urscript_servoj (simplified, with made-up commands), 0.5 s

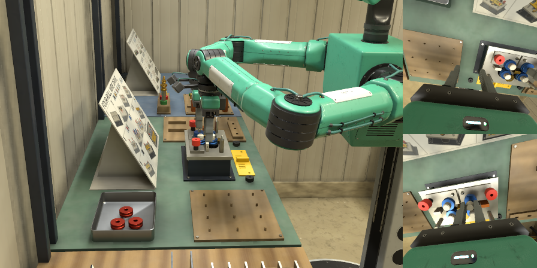R joints 88 23 -85 96 -91 95 -110, 579 -41 122, 0 0 -100, 5 -100 0, 19. L joints 92 39 -83 107 -87 97 -110, 557 157 161, 1 0 -100, 5 -100 0, 48. Torso joints 608. Base. Camera 613 1374 633, -3 -93 -36, -100 2 3
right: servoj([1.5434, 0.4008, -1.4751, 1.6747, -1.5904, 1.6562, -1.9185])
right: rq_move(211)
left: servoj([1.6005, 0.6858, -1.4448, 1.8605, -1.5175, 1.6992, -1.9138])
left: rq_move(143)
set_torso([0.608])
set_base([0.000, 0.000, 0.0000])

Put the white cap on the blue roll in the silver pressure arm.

right: servoj([1.5408, 0.4061, -1.4763, 1.6804, -1.5926, 1.6543, -1.9190])
right: rq_move(255)
left: servoj([1.6010, 0.6804, -1.4455, 1.8575, -1.5178, 1.6997, -1.9112])
set_base([0.000, 0.000, -0.0003])
